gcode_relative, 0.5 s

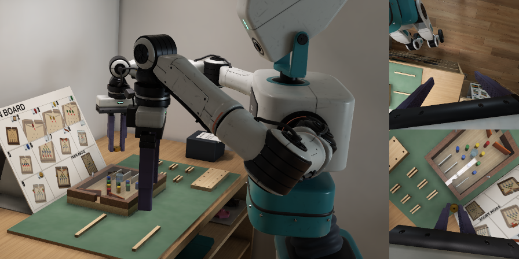R 523 -460 102, 0 -1 -100, 92 38 0, 24. L 359 361 289, 0 0 -100, 0 100 0, 128. Base. Camera 280 1494 733, 0 -96 -27, -100 -2 7

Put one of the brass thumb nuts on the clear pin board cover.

T1 G91 G1 X31.4 Y88.3 Z-0.1 A0.3 B0.0 C38.5 S0.0
